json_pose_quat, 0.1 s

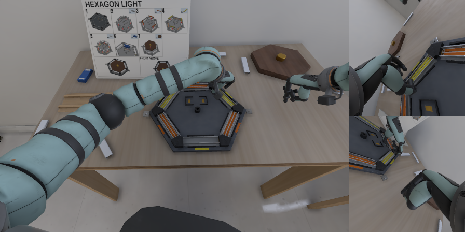R 550 -248 101, 0 0 -100, 84 54 0, 0, tips 18 37 67, 15 39 104, 5 37 62. L 606 -53 51, 17 6 -98, -66 74 -7, 16, tips 14 -19 90, 14 -59 92, 6 -37 62. Base. Head 12 46. Camera 145 14 494, 57 15 -81, 21 -98 -3
{"right": {"position": [0.550, -0.248, 0.101], "rotation": [0.000, 0.479, 0.878, -0.001], "gripper": 0.000, "thumb": [0.018, 0.037, 0.067], "index": [0.015, 0.039, 0.104], "middle": [0.005, 0.037, 0.062]}, "left": {"position": [0.606, -0.053, 0.051], "rotation": [0.093, -0.358, 0.929, -0.002], "gripper": 0.016, "thumb": [0.014, -0.019, 0.090], "index": [0.014, -0.059, 0.092], "middle": [0.006, -0.037, 0.062]}, "base": [0.000, 0.000, 0.000], "head": [0.210, 0.802]}

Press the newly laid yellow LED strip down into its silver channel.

{"right": {"position": [0.557, -0.227, 0.100], "rotation": [0.001, 0.479, 0.878, 0.000], "thumb": [0.018, 0.038, 0.068], "index": [0.014, 0.040, 0.104], "middle": [0.005, 0.036, 0.063]}, "left": {"position": [0.599, -0.019, 0.067], "rotation": [0.081, -0.332, 0.940, -0.005]}}
